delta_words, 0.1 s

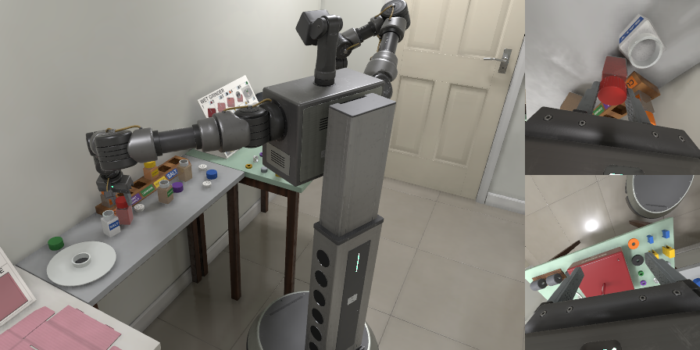R 302 734 1793, 0 100 0, -59 0 -81, 110. L -507 901 1338, 3 96 28, -99 0 13, 45. Base. Camera 996, 0 51 86, 100 0 0

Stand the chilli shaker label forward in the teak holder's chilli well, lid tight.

R left 1 L down 6 near 1 cw 9 close 12 B500500500
